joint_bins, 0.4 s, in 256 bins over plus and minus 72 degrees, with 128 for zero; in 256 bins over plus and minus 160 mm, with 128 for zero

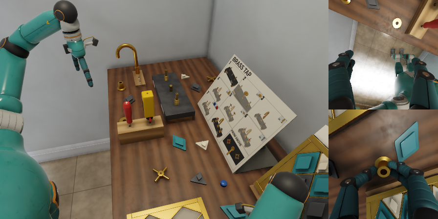R joints 115 74 -76 63 97 -94 -34, 629 -398 42, 0 0 -100, 64 76 0, 26, tips 0 -23 146, 12 18 147, -12 22 147. L joints 161 97 -92 105 -58 115 -44, 403 334 260, 0 0 -100, 0 -100 0, 126, tips 0 75 145, 12 -74 147, -12 -74 147. Torso joints 330. Base. Camera 301 -455 692, 39 65 -65, 85 -53 -2

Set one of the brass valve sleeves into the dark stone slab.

128 128 128 128 128 128 128 15 128 139 124 128 123 126 128 119 126 128 128 128 128 128 128 128 255 128 128 128 128 128 128 128 128 128 128 128 128 128
